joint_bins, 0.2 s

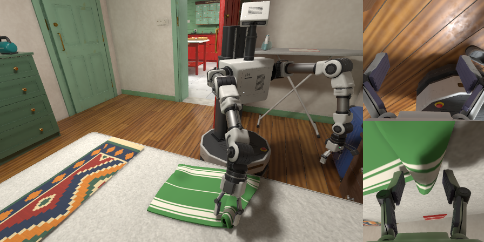R joints 103 22 45 -29 -36 -125, 748 -559 547, 30 -35 -89, 83 55 6, 57. L joints 107 0 90 0 -17 0, 563 248 407, 0 0 -100, 0 -100 0, 96. Torso joints 325. Camera 1101 -828 1122, -85 29 -45, 33 94 -3

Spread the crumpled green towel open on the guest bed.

130 128 130 127 127 128 46 128 128 128 128 128 128 255 128
